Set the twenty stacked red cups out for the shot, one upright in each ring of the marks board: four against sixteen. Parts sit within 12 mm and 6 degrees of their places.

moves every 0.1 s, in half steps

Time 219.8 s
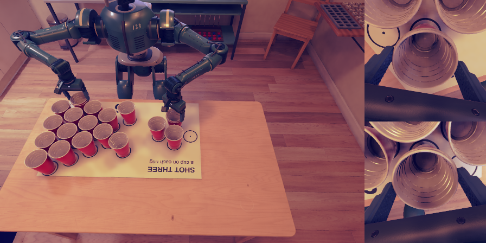C554 R357711436499600498400499501090e297653482 L488712413500600500424500565090e542655463

hold
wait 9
R500498500 L500496500e502490502
R498494500 L500492500
R498488500 L500490498
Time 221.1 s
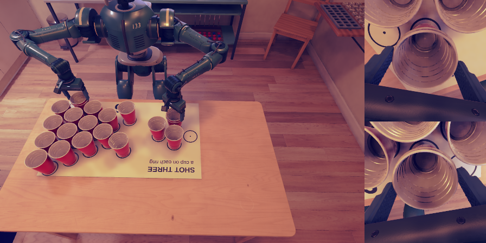C554 R356710436499600498400499501090e297652482 L488711413500600500424500565090e542653463

R500486500 L500490498
R500488500 L500486500
R500492500 L498488500
L498492500
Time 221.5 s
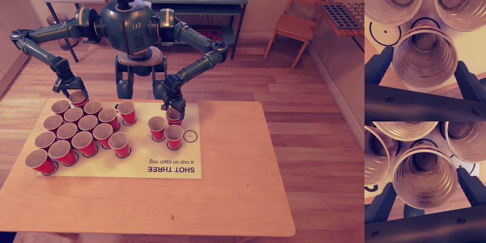C554 R356708436499600498400499501090e297651483 L488709412500600500424500565090e542653463

hold
hold
hold
R500494500 L500492500
R500488502 L500482500
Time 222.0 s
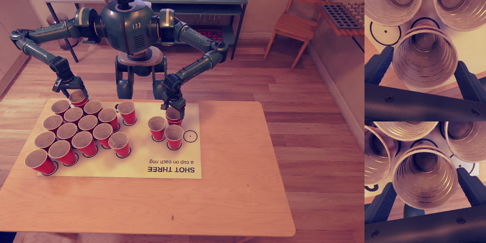C554 R356707436499600498400499501090e297651482 L488707412500600500424500565090e542652463

R500478502 L500470500
R500470502 L502460500
R498462502 L502452500
R498458502 L500446498
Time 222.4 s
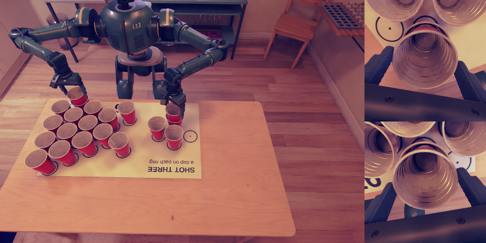C554 R356700437499600498400499501090e297650483 L488699412500600500424500564090e542650463

R498454502 L498442500
R500454500 L498442502
R500454498 L500442502
R500454498 L502446502
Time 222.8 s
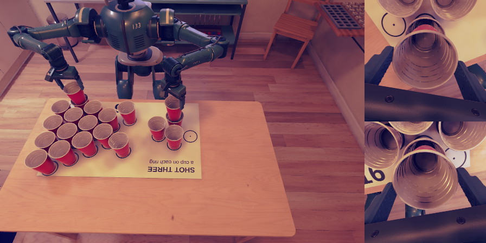C554 R356691437499600498400499501090e297647483 L488686413500600500424500564090e541646462

R502454498 L506454496500506500500
R502454500 L510464492500512500500e498482500
R494460506500496500500 L516476488500516500500e500486502
R484468512500494500500 L520488488500516500500e502492504
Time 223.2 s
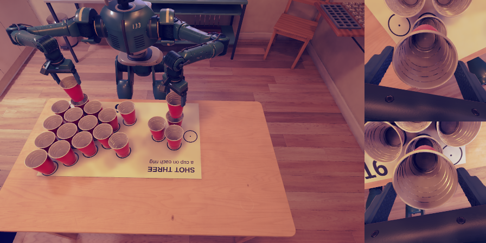C554 R355682437499600497400499499090e297645482 L491680411500600500430500571090e541642462

R474478516500492500500 L522496488500518500500
R470486516500490500500 L524498486500520500500
R468492516500488500500 L528498486500522500500
R468496518502488502500 L530500486500524500500
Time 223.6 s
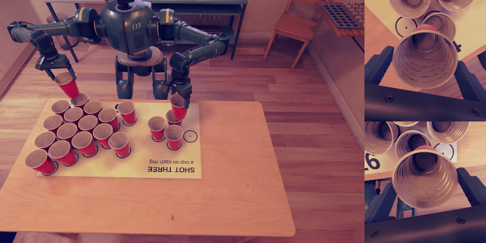C554 R349679441499600497400499491090e295645488 L496679408500600500441500581090e541642463

R464498520502488502500 L530500484500524500500
R460498520500488500500 L530500484500524500500
R460500522500488500500 L530500484498524500500
R462502522500488500500 L530500484498524500500
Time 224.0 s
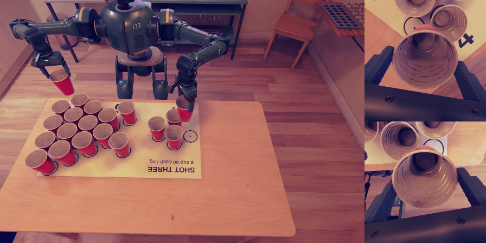C554 R341679445499600498402499482090e292647497 L503679405499600500456500590090e542643463

R466510520500488500500 L526500482500524500500
R468520518500490500500 L524500482500522498500
R476532514500492502500 L524504484500520498500
R484542510500494502500 L524512486500520500500
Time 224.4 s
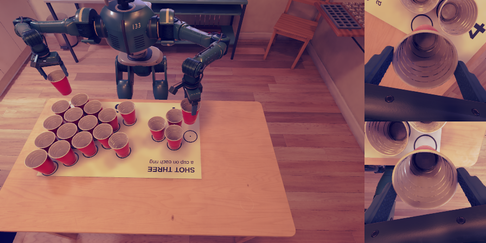C554 R336684449499600497403498476090e291649506 L509680401500600500472500596090e542643463

R492548504 L520528490500516500500
R496550502 L514542492500512500500
R498552500 L506556496
R500554500 L502562498
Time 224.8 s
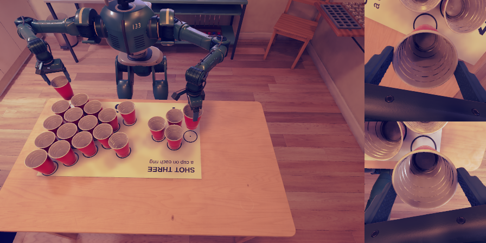C554 R335695449499600498403498475090e290650510 L511689399500600501479499598090e542646463

R500554500 L500564498
R500554500 L500562496e502516502
R500550498 L500562498e502514502
R500546498 L500558502
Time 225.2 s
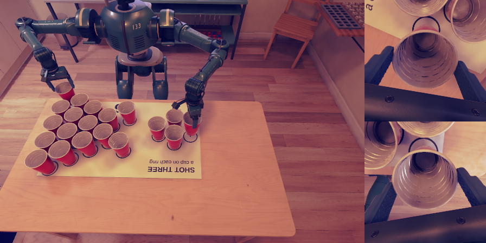C554 R335706449499600498403498475090e290651511 L511703399500600501479499598090e543650464

R500538500 L500552502
R500532502 L500546500
R500524502 L502538500
R500520502 L502528500
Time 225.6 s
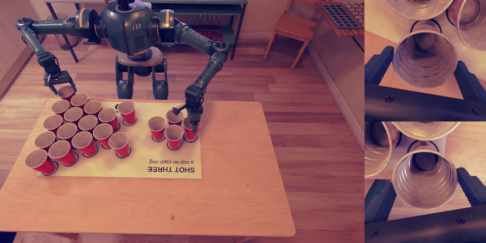C554 R335712449499600498403498475090e290652511 L511712399500600500479500598090e543654464

R500514502 L500520502
R500510500 L496516502
R500506498 L498510500
hold
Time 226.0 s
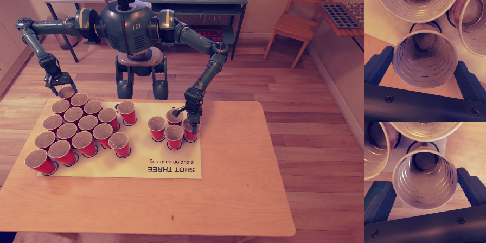C554 R335714449499600497403498475090e290652511 L511714399500600500479500598090e543655464

L500500500
hold
R500500500500500498511 L500500500500502500511
L500500500
R500500500
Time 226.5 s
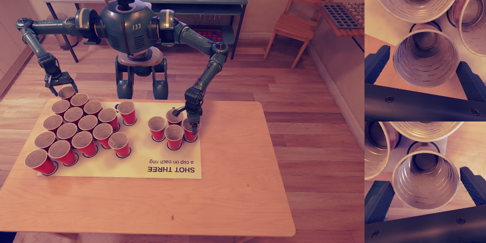C554 R335714449500600497403499475101e290652511 L511714399500600500480500598101e543655464

hold
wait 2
R500498500 L500494500
R500496500 L500486500
R500490500 L500472500
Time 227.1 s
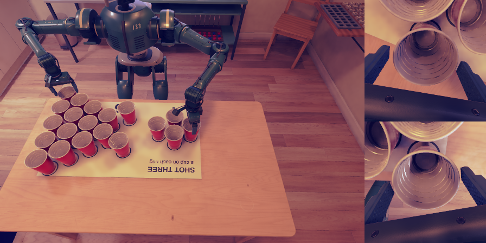C554 R335713449500600498403499475101e290652511 L511713399500600500479500598101e543655464

R500486500 L498462500
R500482500 L498448500500498500500
R500480500 L498438502
R500476500 L500432508500494500500e504470508
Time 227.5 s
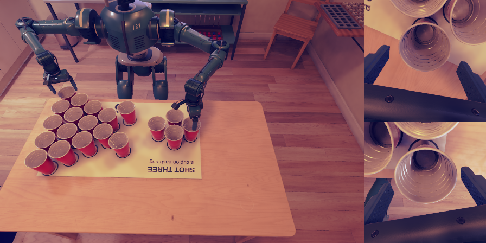C554 R335709449500600497403499475101e290652511 L511701400500600500478500598101e543652464

R500472498500500500509 L502436516500488500509
R502468498 L504448522500480500500
R500466500 L504464526500478500500
R502460500 L504476530500476500500
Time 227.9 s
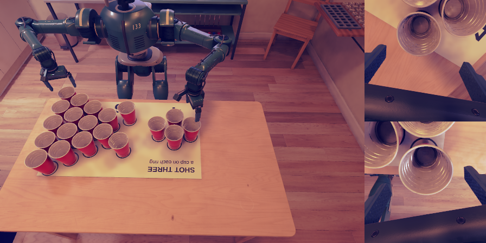C554 R335702449500600497403499475110e290651511 L511691405500600500465500594110e546647467

R502456500 L502480534500476500500
R504454500 L502482534500476500500
R506456500 L500480532502476500500
R510458500 L500480532502476500500
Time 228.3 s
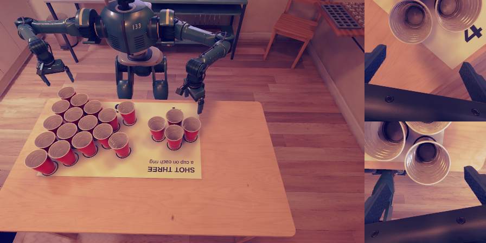C554 R336693449500600497403499475110e290651510 L511687412500600500449500586110e549647472

R512458502 L500480532500476500500
R512456502 L502482532500476500500
R512456500 L502482530500476500500
R512460498 L502480530502476500500
